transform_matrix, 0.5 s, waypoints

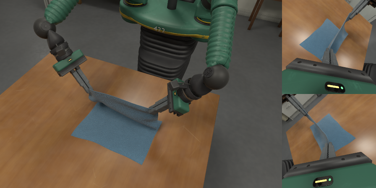R 663 -120 135, 10 62 -77, 91 -37 -18, 2. L 653 143 136, 9 -61 -79, -90 -38 19, 2. Base. Camera 1138 271 740, -65 -24 -72, -39 92 5
right matrix: 0.402 0.910 0.101 0.663 0.687 -0.373 0.624 -0.120 0.606 -0.181 -0.775 0.135; gripper: 0.002
left matrix: 0.416 -0.905 0.092 0.653 -0.694 -0.382 -0.611 0.143 0.588 0.190 -0.786 0.136; gripper: 0.002
base: 0.000 0.000 0.000

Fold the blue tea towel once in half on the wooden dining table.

right matrix: 0.634 0.715 0.294 0.719 0.483 -0.663 0.572 -0.119 0.604 -0.221 -0.766 0.088; gripper: 0.000
left matrix: 0.623 -0.751 0.217 0.708 -0.549 -0.618 -0.563 0.142 0.557 0.232 -0.797 0.089; gripper: 0.005
